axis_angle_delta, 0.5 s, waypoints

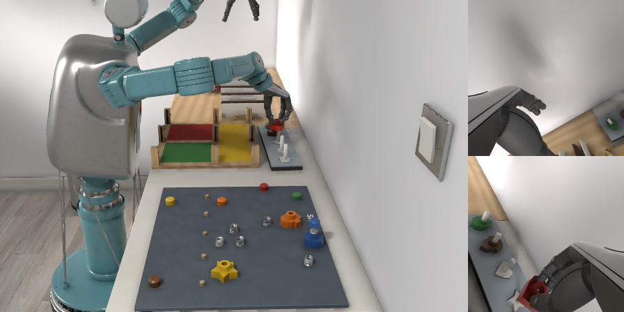R 600 -238 133, 4 0 -100, 98 21 3, 17, tips 15 29 125, 21 61 126, 4 59 125. L 561 81 413, 0 0 -100, -100 0 0, 96, tips 15 12 123, 21 -106 124, 4 -106 125. Base. Camera 103 -1614 652, 23 88 -41, 97 -25 0

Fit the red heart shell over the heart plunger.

right position: 3.0 6.4 -0.4; rotation: 0.02 -0.03 1.00 17.6; gripper: 0.2; thumb: 0.1 0.6 -0.1; index: 0.0 -0.4 -0.1; middle: 0.0 -0.2 -0.1
left position: 0.0 0.0 0.0
base: 0.0 0.0 0.0
